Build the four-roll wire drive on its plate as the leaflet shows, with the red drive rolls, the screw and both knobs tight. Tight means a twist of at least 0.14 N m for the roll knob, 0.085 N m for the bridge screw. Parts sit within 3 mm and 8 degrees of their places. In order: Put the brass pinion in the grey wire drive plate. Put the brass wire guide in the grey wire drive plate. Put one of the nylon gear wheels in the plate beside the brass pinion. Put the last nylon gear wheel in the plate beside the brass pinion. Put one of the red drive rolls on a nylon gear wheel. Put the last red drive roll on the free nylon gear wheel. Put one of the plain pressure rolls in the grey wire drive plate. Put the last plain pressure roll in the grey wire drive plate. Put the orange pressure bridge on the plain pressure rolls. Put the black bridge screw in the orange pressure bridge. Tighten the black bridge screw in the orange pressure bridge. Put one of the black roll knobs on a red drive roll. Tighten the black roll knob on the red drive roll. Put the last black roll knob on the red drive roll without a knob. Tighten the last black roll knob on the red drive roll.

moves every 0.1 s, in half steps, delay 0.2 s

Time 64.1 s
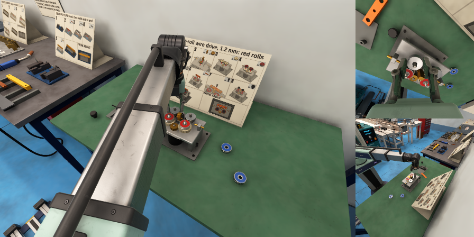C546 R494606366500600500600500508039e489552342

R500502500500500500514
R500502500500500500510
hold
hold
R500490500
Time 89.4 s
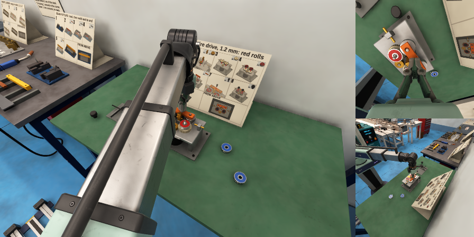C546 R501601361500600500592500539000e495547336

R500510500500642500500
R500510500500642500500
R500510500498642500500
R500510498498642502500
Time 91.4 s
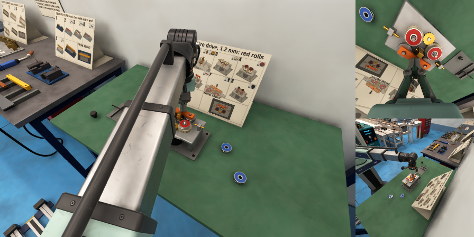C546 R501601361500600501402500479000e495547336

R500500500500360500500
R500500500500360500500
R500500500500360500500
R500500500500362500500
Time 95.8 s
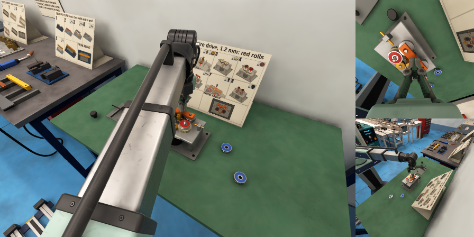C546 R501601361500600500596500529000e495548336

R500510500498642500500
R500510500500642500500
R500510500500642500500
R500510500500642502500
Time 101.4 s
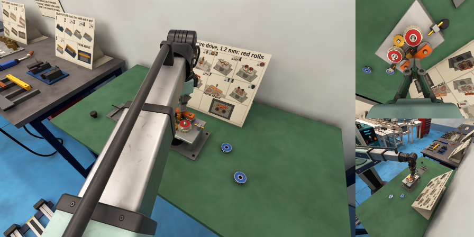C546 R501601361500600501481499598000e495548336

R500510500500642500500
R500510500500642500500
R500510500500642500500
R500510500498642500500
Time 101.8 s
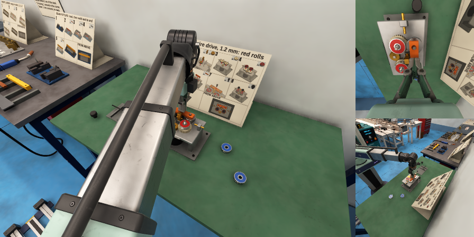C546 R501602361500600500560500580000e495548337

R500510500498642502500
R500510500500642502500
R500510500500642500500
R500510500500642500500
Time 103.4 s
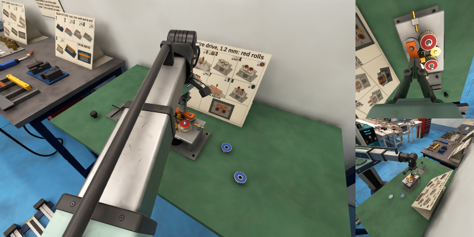C546 R501602361500600500425500434000e495548336

R500504500500596500500
R500498500500544500500
R500498500500472500500
R500498500500414500500
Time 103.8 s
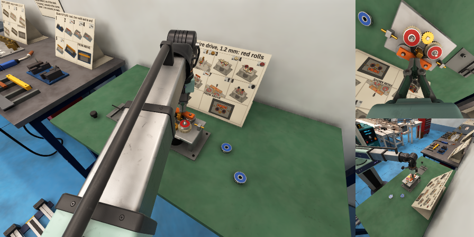C546 R501602361500600500400500498000e495548336

R500498500500378500500
R500500500500364500500
R500500500500362500500
R500500500500360500500
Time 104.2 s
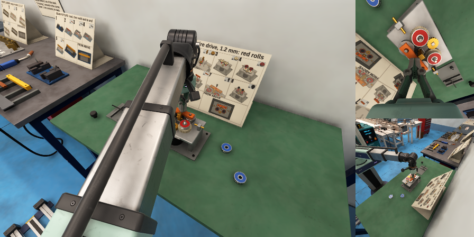C546 R501601361500600500413500451000e495548336

R500500500500360500500
R500500500500360500500
R500500500500362500500
R500500500500362500500
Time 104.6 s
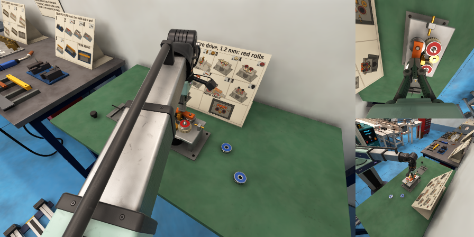C546 R501601361500600500478500402000e495548336

R500500500500360500500
R500500500500360500500
R500500500500360500500
R500500500500362500500
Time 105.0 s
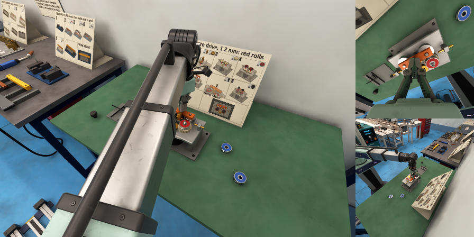C546 R501601361499600500558501418000e496547336

R500500500500362500500
R500500500500362498500
R500500500500360498500
R500502500500360500500
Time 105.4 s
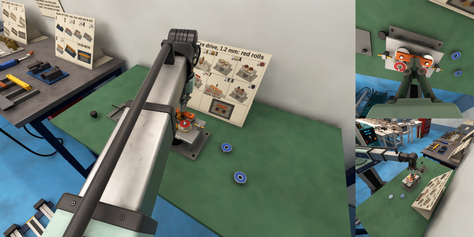C546 R501601361499600500599501488000e496547337

R500502500500360500500
R500500500500362500500
R500500500500362500500
R500500500500362500500
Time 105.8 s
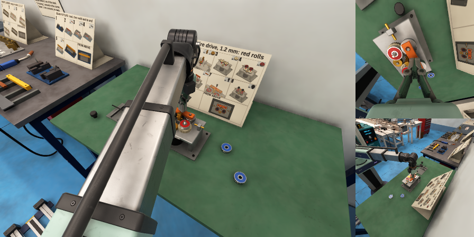C546 R501601361500600500575500566000e495548337

R500500500500360500500
R500500500500360500500
R500500500500360500500
R500500500500360500500
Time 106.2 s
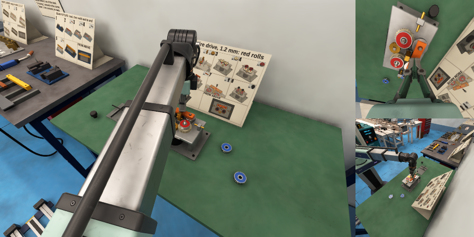C546 R501601361500600500501500600000e495548337

R500500500500362500500
R500500500500370500500
R500506500500408500500
R500512500500452500500
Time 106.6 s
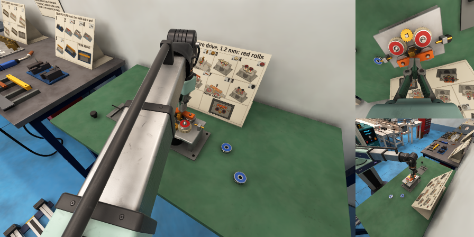C546 R501601361500600500427500568000e495548337

hold
hold
hold
R500510500500544500500
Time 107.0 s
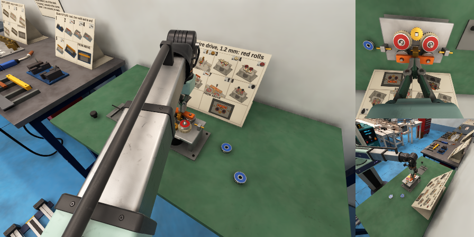C546 R501602361500600500409500542000e495548337

R500510500500588500500
R500510500500620500500
R500510500500628500500
R500510500500632500500
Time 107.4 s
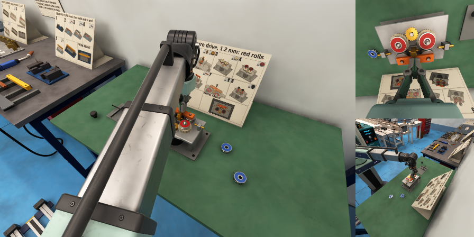C546 R501602361501600500426500567000e495548336

R500510500500632500500
R500510500500632502500
R500510500498632502500
R500510500498632502500
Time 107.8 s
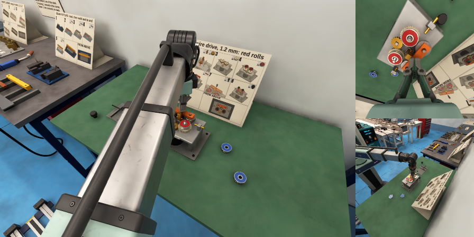C546 R501602361501600500494500600000e495548336

R500510500498632500500
R500510500500632500500
R500510500500632500500
R500510500500632500500
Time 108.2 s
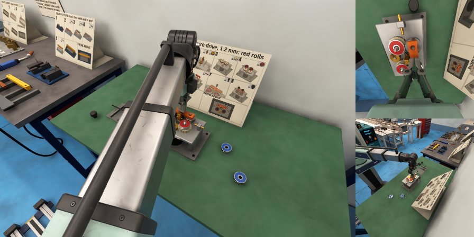C546 R501602361500600500565500576000e495548337

R500508500498626500500
R498502500498590500500
R498496502
R500496506
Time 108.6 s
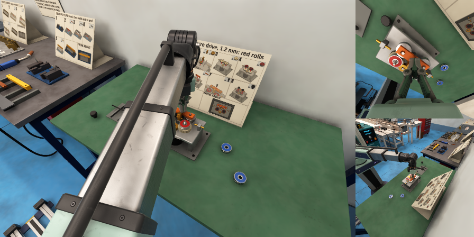C546 R501602361500600500600500510000e495548337

R500496508
R500498508
hold
hold
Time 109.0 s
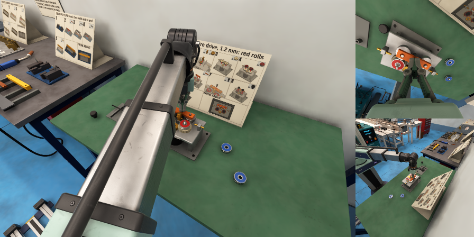C546 R501601362500600499600500498000e495547338

hold
R500500500502500500516
hold
hold
hold
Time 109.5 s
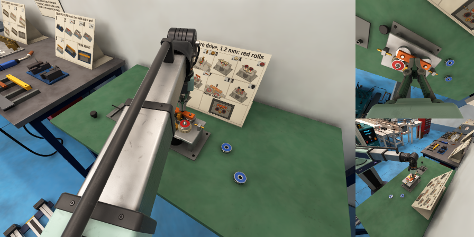C546 R501601362500600499600500498000e495547338

R500502500
R500508500
R500516500
hold
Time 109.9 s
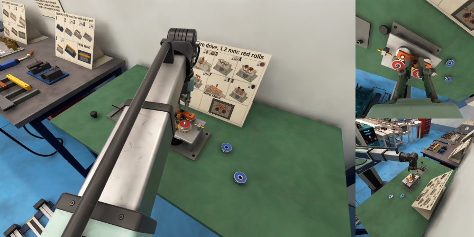C546 R501601362500600500600500498016e495547338

hold
hold
R500502500500500500492
R500502500500500500492
R500502500500500500492
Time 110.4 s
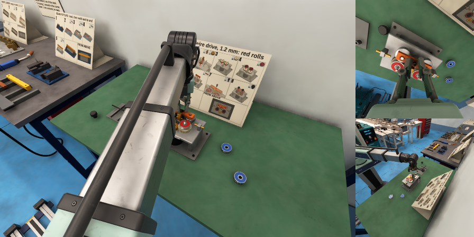C546 R501603362500600500600500498016e495549338

R500502500500500500497
hold
hold
R500502500500504500500
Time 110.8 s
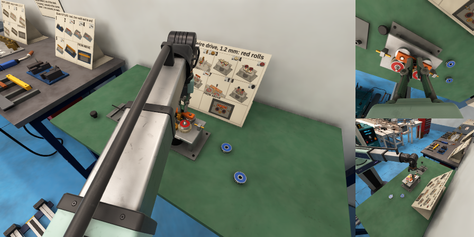C546 R501603362500600500600500498009e495549338

R502504500500518500500
R502504500500532500500
R502504500500544500500
R502504498500548500500
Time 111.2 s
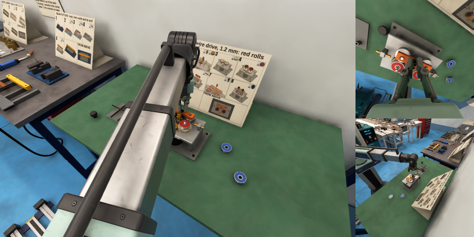C546 R501603362500600500600500495009e495549338

R502504498500550500500
R502504498500550500500
R502504498500550500500
R502504498500550502500
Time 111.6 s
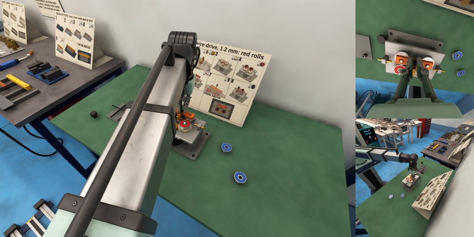C546 R501603362500600500595500469009e496549338

R502504498500550502500
R502504498498550500500
R502504498498550500500
R502504498500550500500
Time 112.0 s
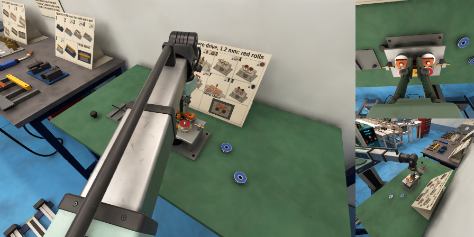C546 R502603362499600500582501443009e496549337

R502504498500550500500
R502504498500548500500
R502504500500534500500
hold
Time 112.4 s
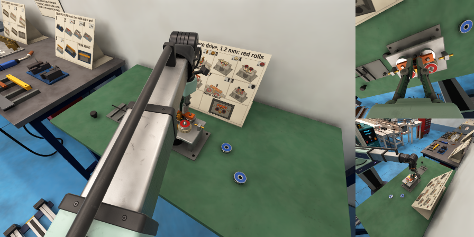C546 R502603361499600500562501421009e496549337

hold
hold
R502504500500500498508
hold
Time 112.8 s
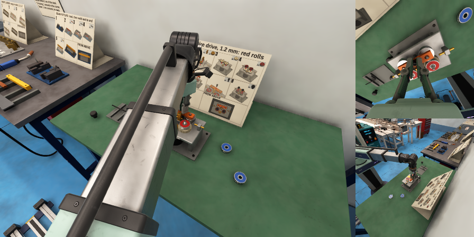C546 R502603361499600500549501413008e497549337

hold
hold
hold
R500498502
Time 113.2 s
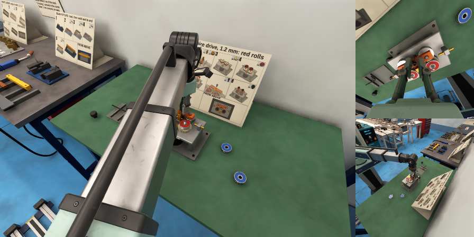C546 R502603361500600500549500413016e496549337

R500490502
hold
R500492500
hold
hold
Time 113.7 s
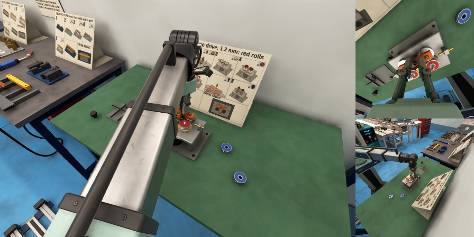C546 R502602361500600500549500413016e496548337

hold
R500498500500484500500
R498498500498468500500
R498498500498456500500
R498500502500452500500
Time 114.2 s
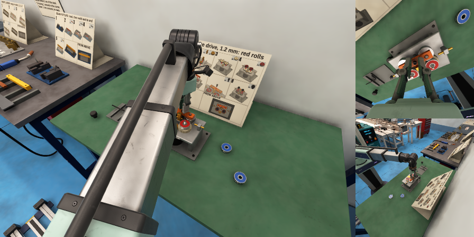C546 R502601361500600500551500414016e496548337

R498500502500452500500
R498500502500450500500
R498500500500452500500
R498500500500452500500
